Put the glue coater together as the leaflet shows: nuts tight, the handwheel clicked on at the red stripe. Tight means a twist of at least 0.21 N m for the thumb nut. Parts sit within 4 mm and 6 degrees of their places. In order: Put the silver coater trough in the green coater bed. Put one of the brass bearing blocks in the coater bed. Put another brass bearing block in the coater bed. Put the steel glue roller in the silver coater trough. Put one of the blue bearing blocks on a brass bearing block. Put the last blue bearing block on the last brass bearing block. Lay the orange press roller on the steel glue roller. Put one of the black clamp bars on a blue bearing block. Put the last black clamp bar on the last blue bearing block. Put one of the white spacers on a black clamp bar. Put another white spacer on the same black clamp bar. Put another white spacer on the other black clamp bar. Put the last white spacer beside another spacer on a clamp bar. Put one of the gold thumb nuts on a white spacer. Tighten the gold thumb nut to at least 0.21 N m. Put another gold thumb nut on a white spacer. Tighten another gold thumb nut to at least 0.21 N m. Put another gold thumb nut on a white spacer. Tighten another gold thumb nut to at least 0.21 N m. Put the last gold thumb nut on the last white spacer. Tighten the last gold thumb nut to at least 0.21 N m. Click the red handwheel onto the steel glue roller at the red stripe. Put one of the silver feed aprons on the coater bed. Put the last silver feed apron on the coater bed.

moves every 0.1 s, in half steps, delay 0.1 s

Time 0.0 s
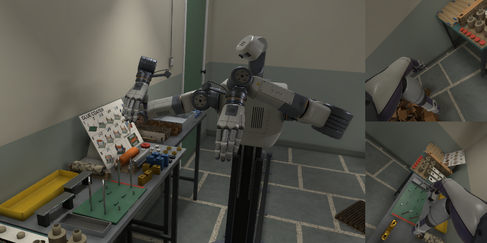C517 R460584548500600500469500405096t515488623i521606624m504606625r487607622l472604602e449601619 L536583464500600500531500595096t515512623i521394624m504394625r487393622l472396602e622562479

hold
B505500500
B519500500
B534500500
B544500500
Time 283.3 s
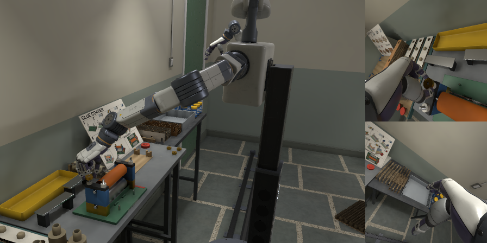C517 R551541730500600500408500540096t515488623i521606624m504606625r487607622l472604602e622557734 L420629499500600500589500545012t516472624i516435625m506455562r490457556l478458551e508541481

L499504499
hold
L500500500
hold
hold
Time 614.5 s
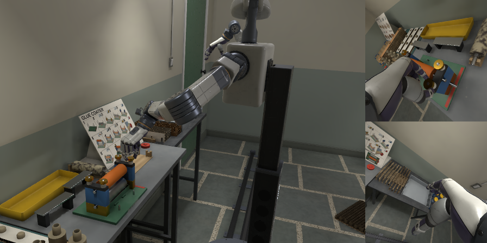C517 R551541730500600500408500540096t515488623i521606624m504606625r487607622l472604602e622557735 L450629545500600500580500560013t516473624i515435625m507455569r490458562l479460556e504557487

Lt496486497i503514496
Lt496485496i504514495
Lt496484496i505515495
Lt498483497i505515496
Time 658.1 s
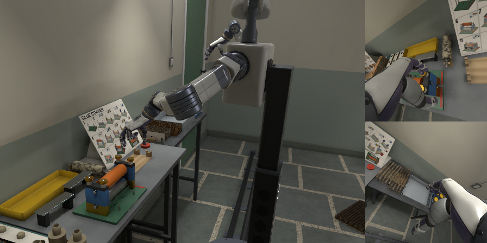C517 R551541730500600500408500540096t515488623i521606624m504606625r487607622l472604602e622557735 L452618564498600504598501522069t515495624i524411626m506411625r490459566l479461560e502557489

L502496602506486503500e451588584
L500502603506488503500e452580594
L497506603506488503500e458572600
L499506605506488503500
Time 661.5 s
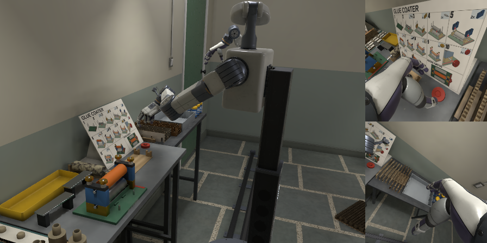C517 R551551730500600500408500540096t515488623i521606624m504606625r487607622l472604602e622569734 L450635671483596521577500564069t515495624i524411626m506411625r490459566l479461560e492591595

R501546499e501546499 L501546499e501544499
R501542499e500542500 L500542500e499542499
R500542500e500542500 L500542500e500544500
R499542501e500540500 L500542500e499544499
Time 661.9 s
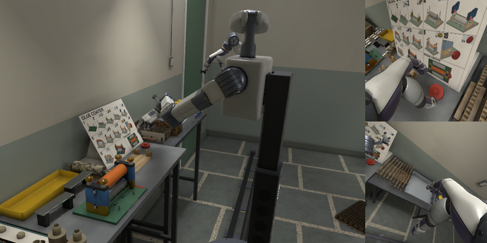C517 R551561730500600500408500540096t515488623i521606624m504606625r487607622l472604602e622579734 L450645671482596521577500564069t515495624i524411626m506411625r490459566l479461560e492600595

R499542501e500542500 L500542500e500544500
R500542500e499542501 L500542500e499544499
R501532499e500532503 L500534500e496542499
R500518500e501518504 L500518500e496528499
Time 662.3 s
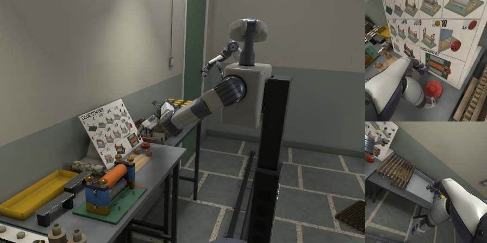C517 R551570730500600500408500540096t515488623i521606624m504606625r487607622l472604602e622587734 L450654671483596521577500564069t515495624i524411626m506411625r490459566l479461560e492609595

R500506500
hold
hold
hold
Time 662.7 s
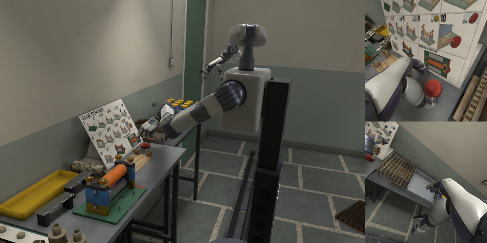C517 R551571730500600500408500540096t515488623i521606624m504606625r487607622l472604602e622587735 L450655671482596521576500564069t515495624i524411626m506411625r490459566l479461560e491610595

hold
L499504501
L500508503e497496500
L501512501e496494499
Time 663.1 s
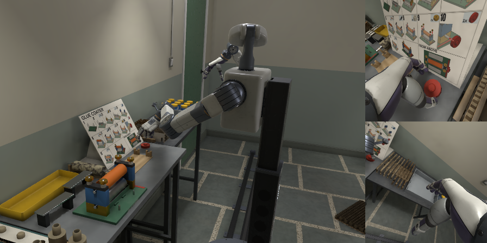C517 R551571730500600500408500540096t515488623i521606624m504606625r487607622l472604602e622587735 L450656671483596521577500564069t515495624i524411626m506411625r490459566l479461560e491610595

L500512500e496494499
L500512500e496494499
L500512500e496494499
L499512501e496494499
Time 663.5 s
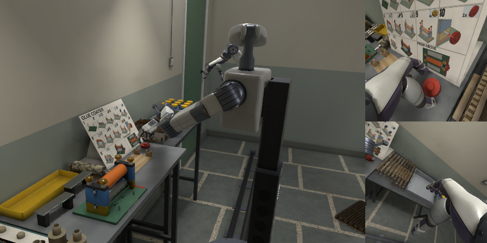C517 R551571730500600500408500540096t515488623i521606624m504606625r487607622l472604602e622587735 L450658671482596521577500564069t515495624i524411626m506411625r490459566l479461560e490609595

L499512501e494492500
L500512500e496492501
L500512500e497494500
R500500500 L500512500e497494500
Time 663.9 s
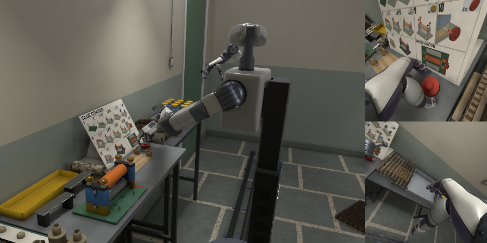C517 R551571730500600500408500540096t515488623i521606624m504606625r487607622l472604602e622587735 L450661671482596521576500564069t515495624i524411626m506411625r490459566l479461560e490607596

L500512500e497494500
L500510500e496492501
L500510500e496492501
L499508501e496492501
